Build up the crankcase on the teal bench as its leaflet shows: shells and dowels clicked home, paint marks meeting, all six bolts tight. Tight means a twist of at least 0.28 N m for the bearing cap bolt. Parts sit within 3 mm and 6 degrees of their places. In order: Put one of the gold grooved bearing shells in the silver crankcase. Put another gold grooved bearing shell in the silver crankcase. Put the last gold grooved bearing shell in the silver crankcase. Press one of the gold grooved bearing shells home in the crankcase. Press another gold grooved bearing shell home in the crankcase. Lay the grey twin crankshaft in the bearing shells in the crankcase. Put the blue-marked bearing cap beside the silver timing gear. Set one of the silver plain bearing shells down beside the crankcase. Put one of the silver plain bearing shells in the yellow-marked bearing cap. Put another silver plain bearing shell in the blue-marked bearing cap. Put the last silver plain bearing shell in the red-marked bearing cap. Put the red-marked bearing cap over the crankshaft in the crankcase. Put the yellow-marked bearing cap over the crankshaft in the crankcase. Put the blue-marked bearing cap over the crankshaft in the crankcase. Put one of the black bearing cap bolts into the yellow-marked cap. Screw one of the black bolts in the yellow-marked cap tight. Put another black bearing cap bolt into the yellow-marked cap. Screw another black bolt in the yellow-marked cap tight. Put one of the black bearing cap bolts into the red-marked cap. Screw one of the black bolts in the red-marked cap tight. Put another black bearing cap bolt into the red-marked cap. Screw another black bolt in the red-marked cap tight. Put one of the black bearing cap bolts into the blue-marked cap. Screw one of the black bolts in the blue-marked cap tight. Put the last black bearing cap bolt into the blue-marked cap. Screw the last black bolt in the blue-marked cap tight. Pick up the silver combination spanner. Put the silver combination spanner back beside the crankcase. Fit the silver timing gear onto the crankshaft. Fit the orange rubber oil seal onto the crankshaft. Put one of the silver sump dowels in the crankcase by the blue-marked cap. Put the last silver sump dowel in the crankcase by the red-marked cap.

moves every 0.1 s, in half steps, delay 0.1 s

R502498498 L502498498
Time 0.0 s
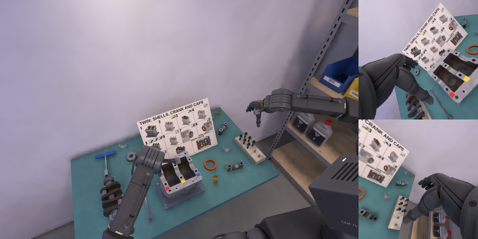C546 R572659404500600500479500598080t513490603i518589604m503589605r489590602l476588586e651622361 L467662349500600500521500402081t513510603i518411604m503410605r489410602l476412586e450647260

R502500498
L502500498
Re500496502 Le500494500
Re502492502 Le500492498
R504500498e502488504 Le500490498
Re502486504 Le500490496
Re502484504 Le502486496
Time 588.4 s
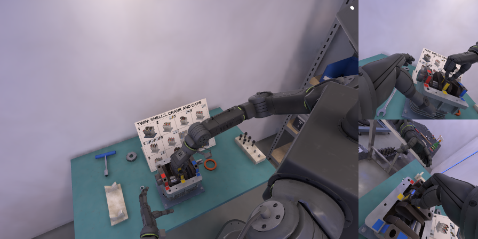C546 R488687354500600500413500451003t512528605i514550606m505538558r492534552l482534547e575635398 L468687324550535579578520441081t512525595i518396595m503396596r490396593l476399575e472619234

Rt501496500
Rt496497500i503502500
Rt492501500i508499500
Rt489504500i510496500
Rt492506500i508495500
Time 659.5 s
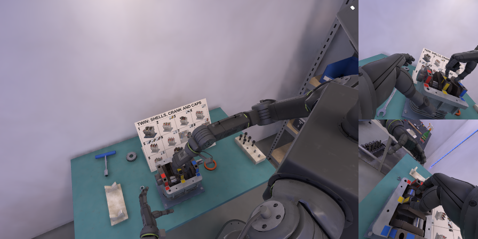C546 R490684352500600500406500467013t513521605i513557605m505537563r492533555l483533550e579641393 L468687324550535579578520441081t512525595i518396595m503396596r490396593l476399575e472619234

R502498504498454500500
R502498504498454500500
R502498502498454500500
R502500502498456500500
R502500502500454500500
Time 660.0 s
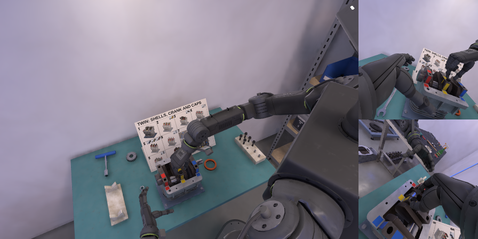C546 R489684353500600500420500440013t513521605i513557605m505537563r492533555l483533550e575635397 L468687324550535579578520441081t512525595i518396595m503396596r490396593l476399575e472619234

R502500504500454500500
R500500502500454500500
R500502502500456500500
R502506502500464500500
R504510502498472500500
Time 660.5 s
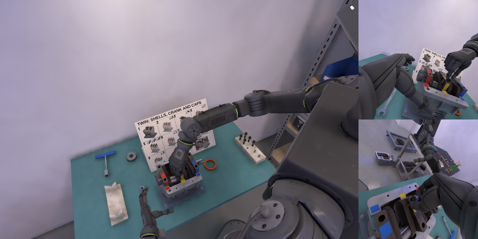C546 R489685353500600500443500418013t513521605i513557605m505537563r492533555l483533550e570632398 L468687324550535579578520441081t512525595i518396595m503396596r490396593l476399575e472619234

R504510500e486494496
R504512500500492500500
R502512502
hold
hold
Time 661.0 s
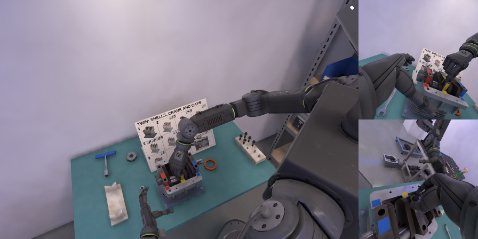C546 R489687354500600500454500411013t513521605i513557605m505537563r492533555l483533550e567631397 L468687324550535579578520441081t512525595i518396595m503396596r490396593l476399575e473619234

hold
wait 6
R502498500t500505500i500496500
R500498500
Rt500505500i500496500
Rt500505500i500495500
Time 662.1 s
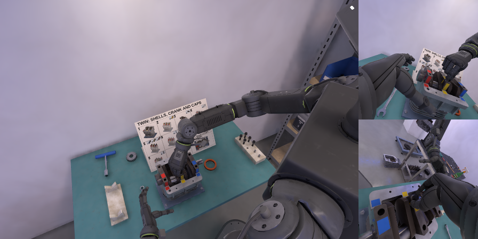C546 R489688354501600500454500411007t513525605i513554605m505537563r492533555l483533550e567631396 L468687324550535579578520441081t512525595i518396595m503396596r490396593l476399575e472619234

Rt500505500
Rt500501500i501495500
Rt500508498i501492498m500500499
Rt502521491i504480491m500500497r500501498l500500498
Rt504533483i506470482r500500497
Rt505534481i507469480m500500497l500500498
Rt505535481i507468481m500500497r500500498l500500498
Rr500500498
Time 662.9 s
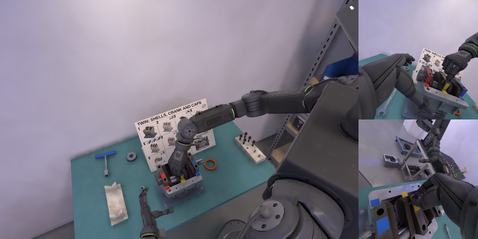C546 R488688354501600500454500411001t513529604i513549605m505537560r492534553l482533548e567631396 L468687324550535579578520441081t512525595i518396595m503396596r490396593l476399575e472619234

Rm500500497r500500498l500500498
Ri507468480r500500498
hold
Rt505534481m500500498r500501498l500501498
R504498500500502500500
R504498500500506500500
R502498500500512502500m500500498r499501499l500501499
